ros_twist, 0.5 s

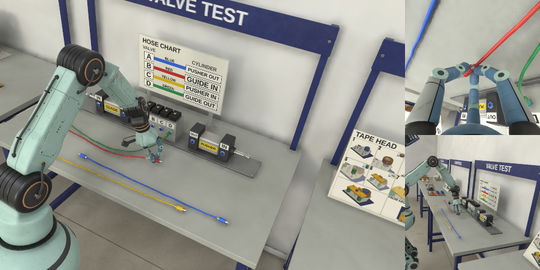R 502 -102 62, 12 -30 -95, 95 31 2, 8, tips 0 -15 148, 6 8 146, -7 8 147. Base. Camera -435 -690 1032, 74 30 -60, 45 -89 11

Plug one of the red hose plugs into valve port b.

twist: {linear: {x: 0.020, y: 0.031, z: 0.052}, angular: {x: 0.00, y: -0.01, z: 0.36}}
gripper: {position: 0.007}
thumb: {thumb_x: 0.000, thumb_y: 0.000, thumb_z: 0.000}
index: {index_x: 0.000, index_y: 0.000, index_z: 0.000}
middle: {middle_x: 0.000, middle_y: 0.000, middle_z: 0.000}
cmd_vel: {linear: {x: 0.000, y: 0.000}, angular: {z: 0.000}}
